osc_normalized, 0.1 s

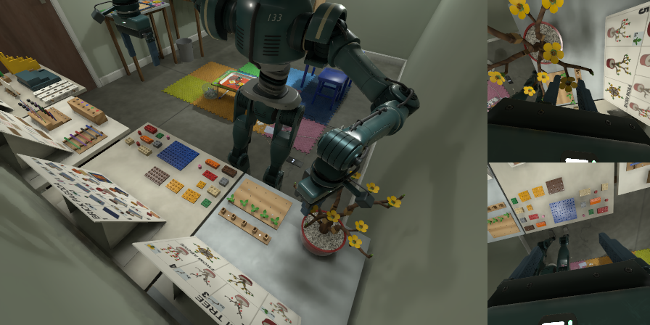R 407 -266 455, 0 0 -100, 0 -100 0, 110. L 512 413 286, 0 0 -100, 91 -42 0, 31. Base. Camera 839 421 779, -54 -36 -76, -56 83 1

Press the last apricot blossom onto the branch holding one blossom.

[0.000, 0.000, 0.000, 0.000, 0.000, 0.000, -1.00, 0.000, 0.000, 0.000, -0.002, 0.005, 0.000, 0.16, 0.000, 0.000, 0.000]
